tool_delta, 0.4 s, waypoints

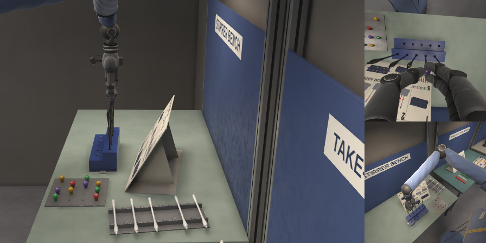R -281 583 1929, 0 100 0, -8 0 100, 0, tips 0 -13 175, 15 9 177, -15 10 177. Base. Camera 866, 1 34 94, 100 -3 0

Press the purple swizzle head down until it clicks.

R501501504500500500500t500505498i500498499m500497499 B500500500
